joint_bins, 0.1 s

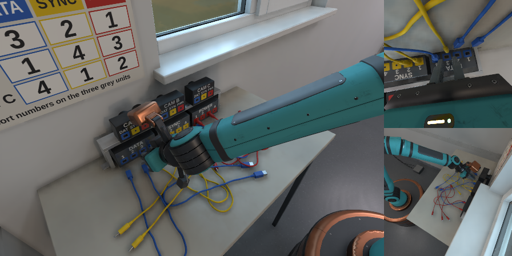R joints -58 12 112 106 -24 -88, 565 632 46, 70 37 -60, -47 88 0, 21. Camera 131 655 506, 70 -26 -66, -37 -93 -3

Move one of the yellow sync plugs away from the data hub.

129 130 128 127 130 131 42
